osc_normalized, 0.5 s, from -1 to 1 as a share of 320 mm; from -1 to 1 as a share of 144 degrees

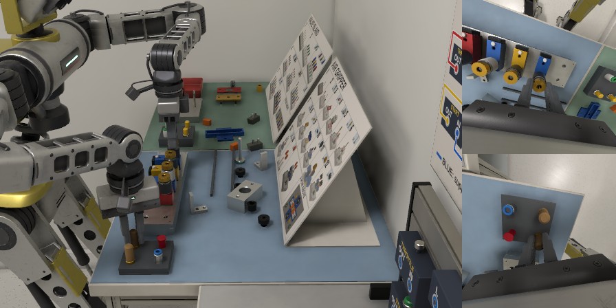R 298 -290 37, 0 0 -100, -90 -43 0, 15. L 326 18 103, 0 0 -100, -13 99 0, 24. Base. Camera 583 -1149 676, -9 88 -46, 100 8 -3

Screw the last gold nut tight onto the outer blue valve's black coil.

[0.000, 0.000, 0.000, 0.000, 0.000, 0.000, 0.99, 0.000, -0.001, 0.003, 0.000, 0.000, -0.447, 0.77, 0.000, 0.000, 0.000]
